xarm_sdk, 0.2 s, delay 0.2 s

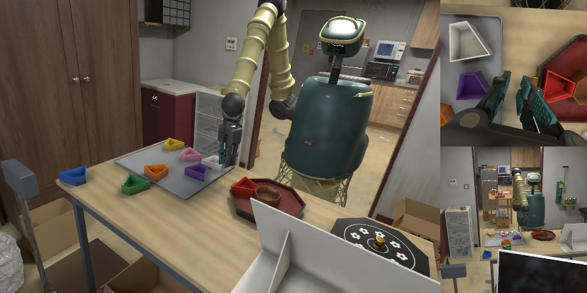R 628 -170 103, 0 1 -100, 17 99 1, 22. Camera 1378 352 565, -73 -55 -40, -63 77 9
arm.set_servo_cartesian([627.7, -169.7, 102.7, 179.5, 0.1, 170.3])
arm.set_gripper_position(167)

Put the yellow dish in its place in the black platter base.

arm.set_servo_cartesian([602.6, -287.7, 102.6, 180.0, -0.3, 149.3])
